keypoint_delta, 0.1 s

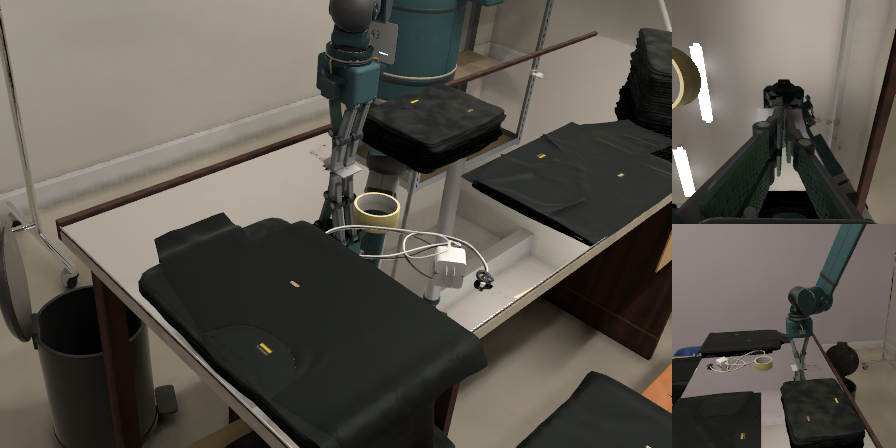R 60 698 1293, 0 100 1, -69 0 73, 2. Camera 1471, 4 55 83, 100 -7 0

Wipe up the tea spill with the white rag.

R500503499497500502504500496
